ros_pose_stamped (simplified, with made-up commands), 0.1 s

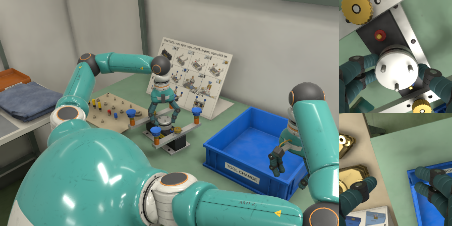R 368 -380 183, 0 0 -100, 15 99 0, 51, tips 0 -34 145, 12 34 147, -12 34 147. L 452 176 88, 0 0 -100, 76 -65 0, 48, tips 0 35 145, 12 -29 146, -12 -29 147. Camera -286 -602 774, 60 61 -52, 69 -72 -4
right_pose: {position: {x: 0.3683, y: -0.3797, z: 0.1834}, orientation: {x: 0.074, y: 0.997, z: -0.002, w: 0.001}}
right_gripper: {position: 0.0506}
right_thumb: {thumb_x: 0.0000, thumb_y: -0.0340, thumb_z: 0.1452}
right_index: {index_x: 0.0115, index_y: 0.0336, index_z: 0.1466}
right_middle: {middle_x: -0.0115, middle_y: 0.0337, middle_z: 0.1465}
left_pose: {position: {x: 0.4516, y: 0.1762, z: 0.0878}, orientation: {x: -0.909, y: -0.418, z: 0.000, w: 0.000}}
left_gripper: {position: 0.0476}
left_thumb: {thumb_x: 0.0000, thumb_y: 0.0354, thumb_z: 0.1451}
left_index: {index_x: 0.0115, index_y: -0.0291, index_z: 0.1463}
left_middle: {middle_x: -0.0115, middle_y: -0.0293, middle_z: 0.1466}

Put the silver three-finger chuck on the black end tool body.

right_pose: {position: {x: 0.3683, y: -0.3797, z: 0.1832}, orientation: {x: 0.074, y: 0.997, z: -0.002, w: 0.001}}
right_thumb: {thumb_x: 0.0000, thumb_y: -0.0340, thumb_z: 0.1450}
right_index: {index_x: 0.0115, index_y: 0.0337, index_z: 0.1465}
right_middle: {middle_x: -0.0115, middle_y: 0.0341, middle_z: 0.1464}
left_pose: {position: {x: 0.4517, y: 0.1761, z: 0.0875}, orientation: {x: -0.908, y: -0.418, z: 0.000, w: -0.001}}
left_gripper: {position: 0.0561}
left_thumb: {thumb_x: 0.0000, thumb_y: 0.0403, thumb_z: 0.1453}
left_index: {index_x: 0.0115, index_y: -0.0337, index_z: 0.1465}
left_middle: {middle_x: -0.0115, middle_y: -0.0338, middle_z: 0.1472}
